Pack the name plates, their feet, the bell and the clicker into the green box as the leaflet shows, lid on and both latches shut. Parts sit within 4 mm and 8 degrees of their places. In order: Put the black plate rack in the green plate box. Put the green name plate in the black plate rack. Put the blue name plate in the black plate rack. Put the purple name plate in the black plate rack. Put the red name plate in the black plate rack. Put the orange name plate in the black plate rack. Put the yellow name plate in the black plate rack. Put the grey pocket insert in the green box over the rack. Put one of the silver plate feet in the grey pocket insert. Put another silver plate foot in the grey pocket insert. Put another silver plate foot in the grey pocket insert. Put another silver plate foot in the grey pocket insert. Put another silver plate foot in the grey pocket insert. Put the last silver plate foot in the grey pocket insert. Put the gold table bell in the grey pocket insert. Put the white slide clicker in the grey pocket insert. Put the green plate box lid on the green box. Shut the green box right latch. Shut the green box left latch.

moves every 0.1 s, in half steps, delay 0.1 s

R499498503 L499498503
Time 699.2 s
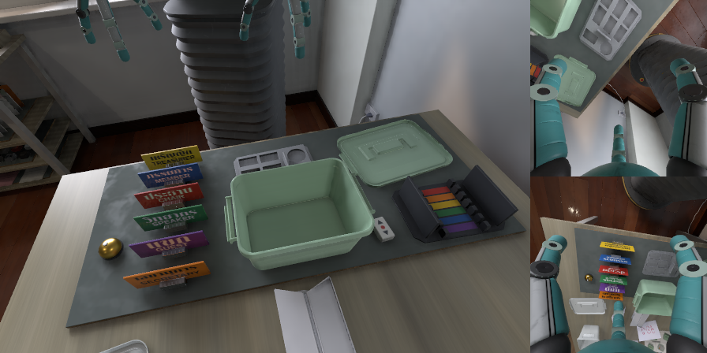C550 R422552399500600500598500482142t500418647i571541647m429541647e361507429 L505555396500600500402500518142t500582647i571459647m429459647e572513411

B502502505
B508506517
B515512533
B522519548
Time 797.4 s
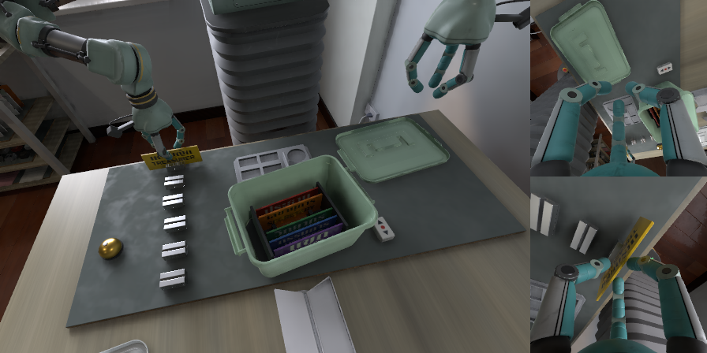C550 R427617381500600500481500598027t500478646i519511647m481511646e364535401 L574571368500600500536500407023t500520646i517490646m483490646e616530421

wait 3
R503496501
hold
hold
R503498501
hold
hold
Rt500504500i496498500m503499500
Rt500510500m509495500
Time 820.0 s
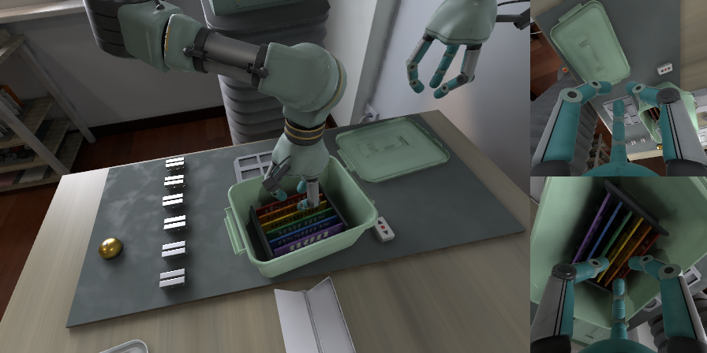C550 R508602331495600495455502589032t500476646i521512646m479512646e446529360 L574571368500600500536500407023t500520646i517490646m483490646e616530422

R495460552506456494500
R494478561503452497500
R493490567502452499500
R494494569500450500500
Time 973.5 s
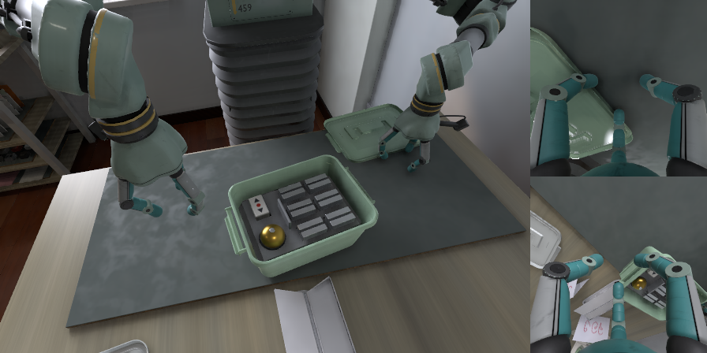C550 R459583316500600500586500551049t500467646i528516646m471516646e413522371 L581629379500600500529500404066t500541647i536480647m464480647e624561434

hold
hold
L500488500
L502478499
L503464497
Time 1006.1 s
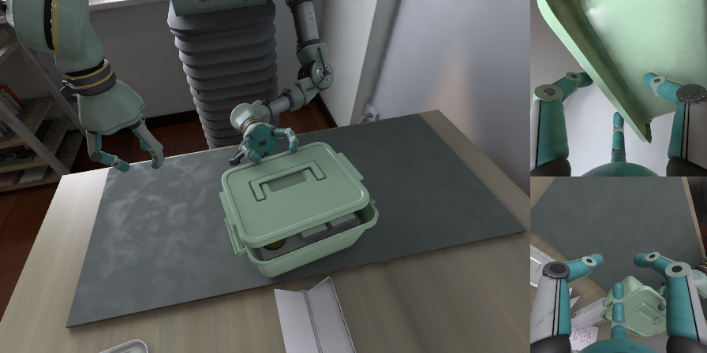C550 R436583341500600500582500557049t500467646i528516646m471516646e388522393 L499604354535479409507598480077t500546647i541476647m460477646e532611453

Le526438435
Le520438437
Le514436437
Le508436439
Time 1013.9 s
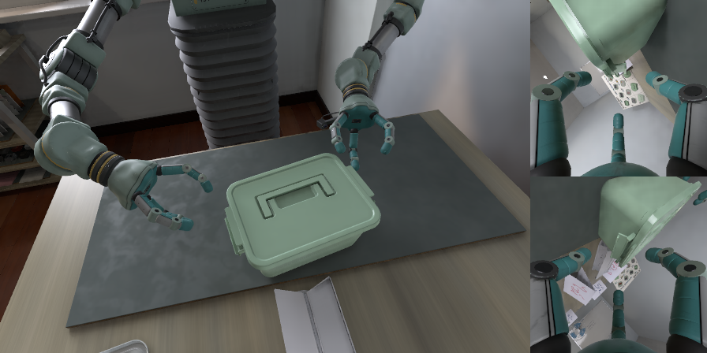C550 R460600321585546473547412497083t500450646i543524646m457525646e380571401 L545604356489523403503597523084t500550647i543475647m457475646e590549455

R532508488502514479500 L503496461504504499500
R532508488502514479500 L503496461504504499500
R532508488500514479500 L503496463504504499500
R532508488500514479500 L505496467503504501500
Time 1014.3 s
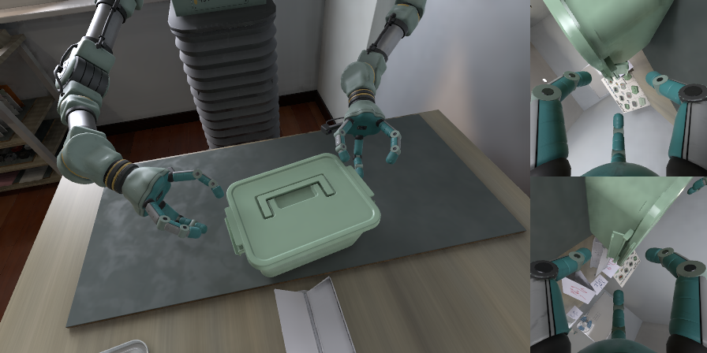C550 R465602318587536467536407492083t500450646i543524646m457525646e384576402 L546604350487525404504597524084t500550647i543475647m457475646e588549453

R526506490501512483500 L502498474503504501500
R520504492500510485500 L500498481
hold
hold
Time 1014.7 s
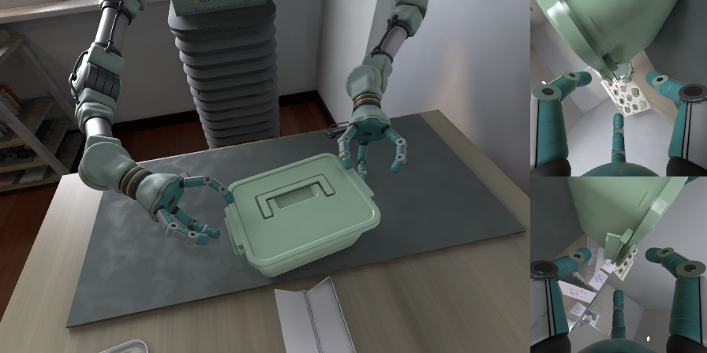C550 R470603316588528461526404490083t500450646i543524646m457525646e389581404 L546604345485526405504597525084t500550647i543475647m457475646e587549451

hold
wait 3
L496496501
R499494504
hold
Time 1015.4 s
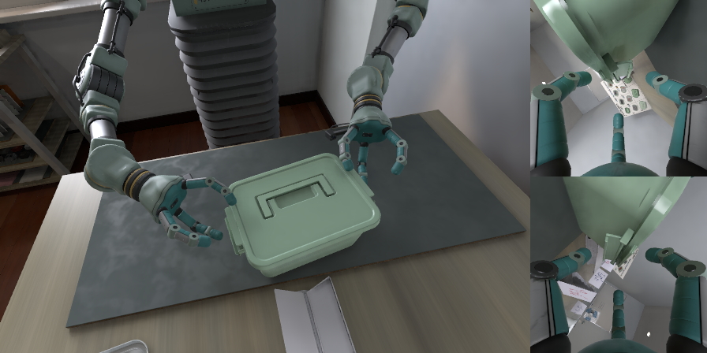C550 R471603316588526460524403490083t500450646i543524646m457525646e390582404 L546604344485526405504597526084t500550647i543475647m457475646e587549450

hold
hold
R508496504502500499500 L492496496
R516496504 L487496491
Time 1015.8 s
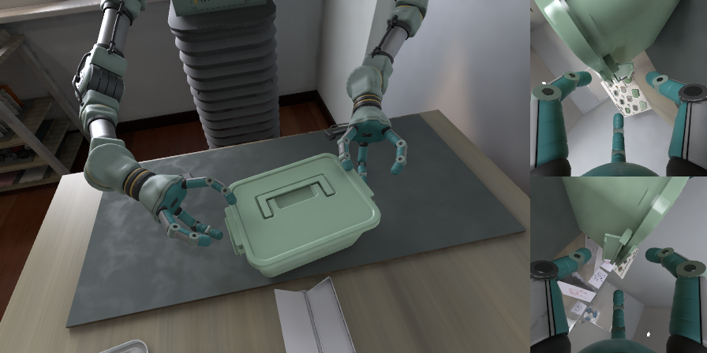C550 R471603316588526460524403490083t500450646i543524646m457525646e390582404 L546604344485526405504597526084t500550647i543475647m457475646e587549450

R525496505 L479494486499500498500
R527498506 L474496485
R528498508 L472496485
R526498509 L476496489
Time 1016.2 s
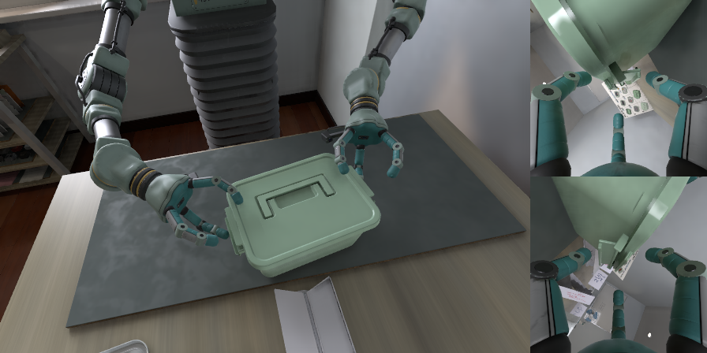C550 R474603316588526460524403489083t500450646i543524646m457525646e392582404 L543604342485526405504597526084t500550647i543475647m457475646e585549448

R524496511 L474494491
R522494510 L477494493
R516490510 L482490495
R509486508 L487486498
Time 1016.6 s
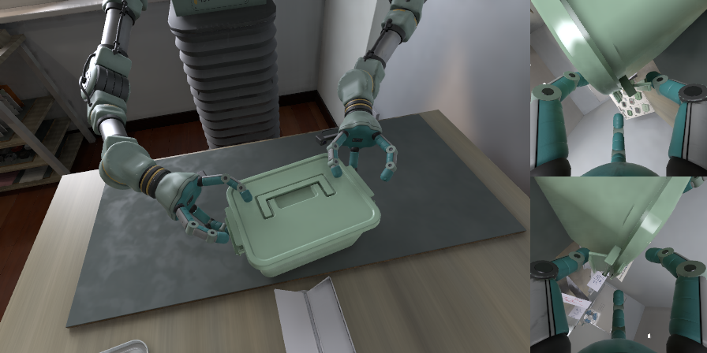C550 R478603317588526460524403489083t500450646i543524646m457525646e394582404 L540604340485526405504597526084t500550647i543475647m457475646e583549445

R499480504 L496482499e495488491
R492480502 L503480503
R485480498 L508480506
R482480497t500504500 L513480509
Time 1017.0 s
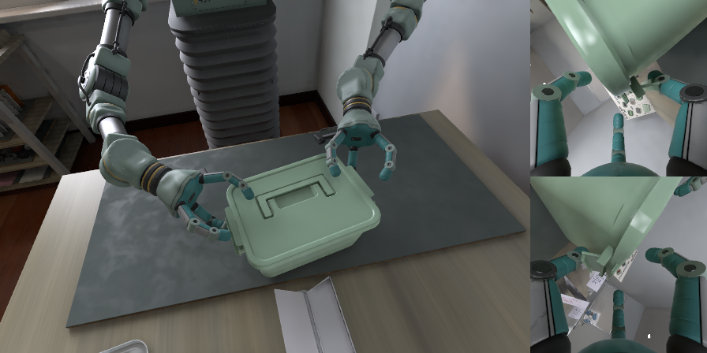C550 R479602317588526460524404489086t500446646i543524646m457525646e393582403 L539602339485526405504597526086t500553647i543475647m457475646e582548444

R480480498 L516482510t500495500
R481480500t500508500 L518482509t500493500
R483480499t500509500 L518480509t500491500
R485480500t500510500 L515478508t500490500
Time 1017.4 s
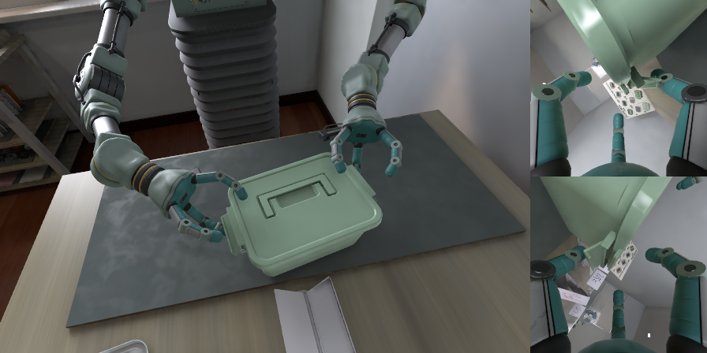C550 R476600316588526460524403489086t500446647i543524646m457525646e391581403 L542601340485526405504596526088t500557647i543475647m457475646e584547446

R485482500t500508500 L513476507t500488499
R485482500 L510478505t500488499
R489480499t500502500 L506476505t500488499
R491478499t500498500 L501476504e499484498
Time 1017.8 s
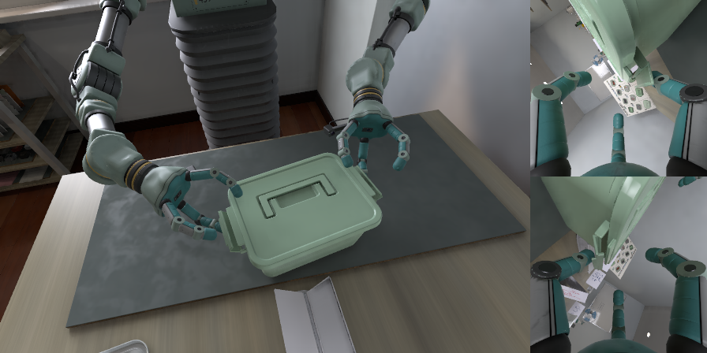C550 R474597316588526460524403489080t500455647i543524646m457525646e390579402 L545597341485526405505597525082t500548646i543475647m457475646e586545448

R494478500t500497500 L501480504t500499500
R496478501t500496500 L499480504t500502500
R499480504 L497482503t500504501
R501482504 L497482503t500504501
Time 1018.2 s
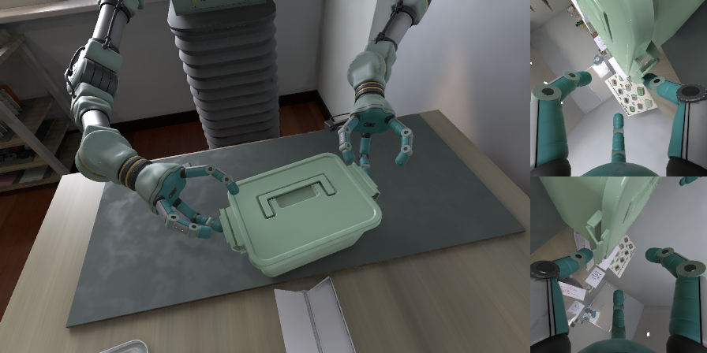C550 R473594315588526460524403489083t500451647i543524646m457525646e389577402 L545594341485526405504597525081t500545646i543475647m457475646e586542449

R501484504 L496484501t500504500
R501486504 L496486501
hold
hold
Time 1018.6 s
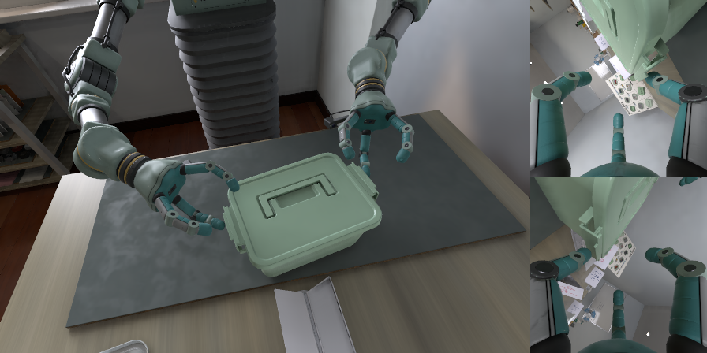C550 R474592315588526460524403489083t500450647i543524646m457525646e389576402 L544592341485526405504597525084t500550646i543475647m457475646e587541449

hold
L497496503
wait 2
R490496503 L504496507
R482496503 L512496513
R472494504 L520494519
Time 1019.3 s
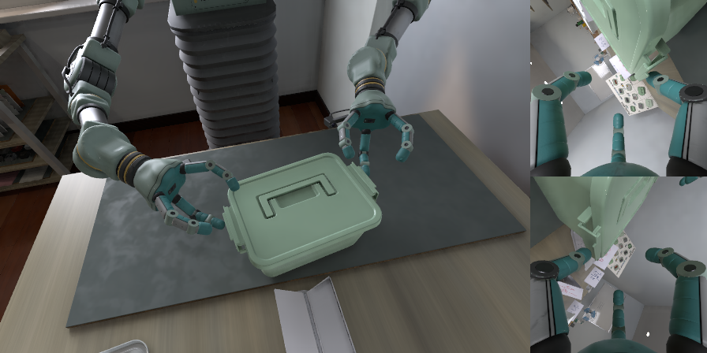C550 R473592315588526460524403489083t500450647i543524646m457525646e389576401 L544592342485526405504597526084t500550646i543475647m457475646e587540449

R464492507 L525492526
R457484516 L524484538e522490531
R446476523 L524476551
R433466535 L525466568
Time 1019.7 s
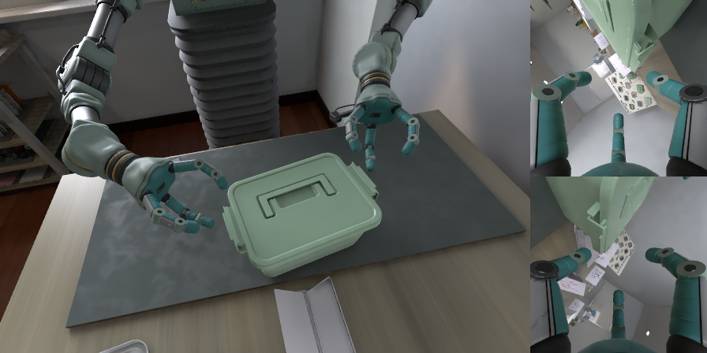C550 R468591316588526460524403489083t500450647i543524646m457525646e385576402 L548591346485526405504597526084t500550646i543475647m457475646e589540453

R422458545 L527458582e540472569
R415452551 L532452589
R414450554 L535452592
R419454550 L533458586
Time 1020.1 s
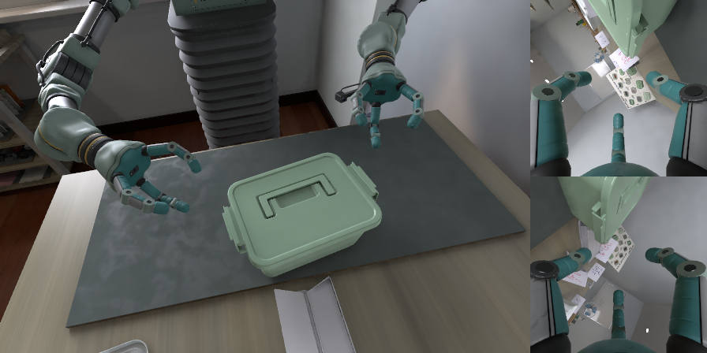C550 R456585322588526460524403489083t500450647i543524646m457525646e371575407 L553585358485526405505597526084t500550646i543475647m457475646e596536464

R430462545e437492532 L527462575
R447468533 L520470559
R463478524 L513476542
R478486515 L508484525
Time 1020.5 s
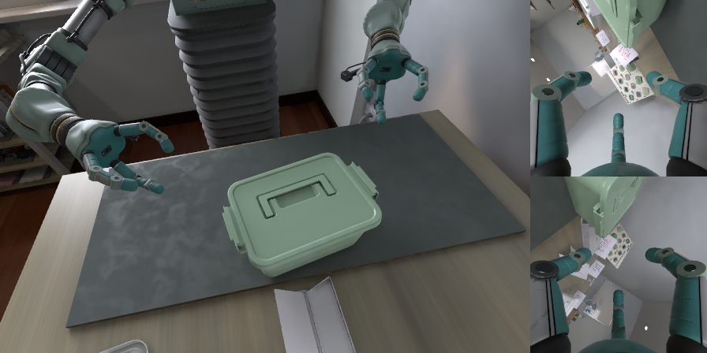C550 R445579328588526460524403489083t500450647i543524646m457525646e359572412 L557580370485526405504597526084t500550646i543475647m457475646e601533478

R488492510500498500500
hold
R499496503
hold
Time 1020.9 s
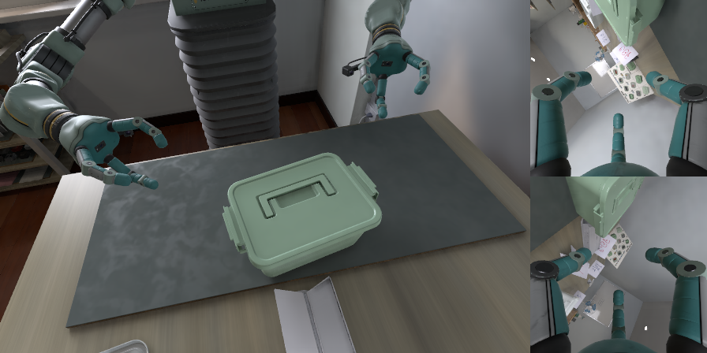C550 R443578330588526461524404489083t500450647i543524646m457525646e357572414 L558578372485526405504597526084t500550646i543475647m457475646e602533482

hold
hold
hold
hold
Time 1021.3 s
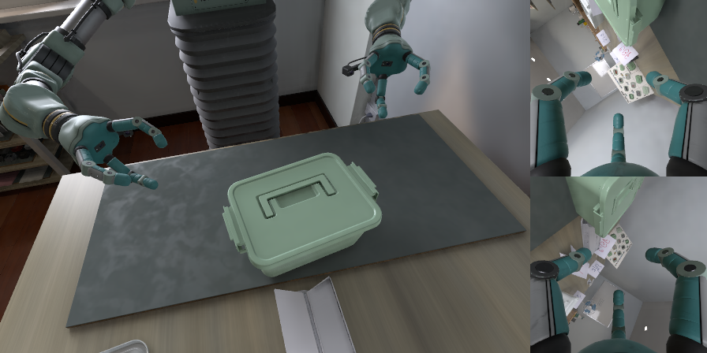C550 R443578330588526461524403489083t500450647i543524646m457525646e357572414 L558578372485526405504597526084t500550646i543475647m457475646e602533482

hold
hold
hold
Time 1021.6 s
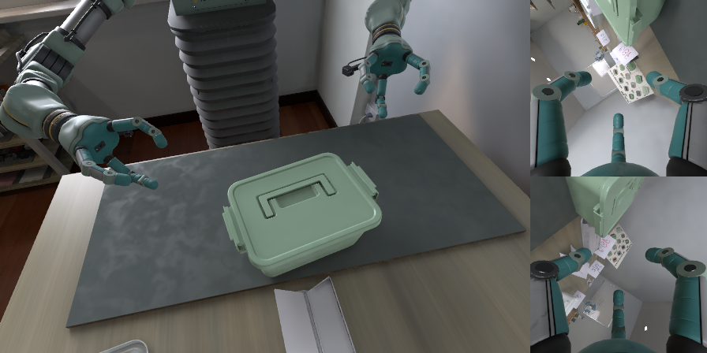C550 R443578330588526461524403489083t500450647i543524646m457525646e357572414 L558578372485526405504597526084t500550646i543475647m457475646e602533482

hold
hold
hold
hold
hold
hold
hold
L499496503
done
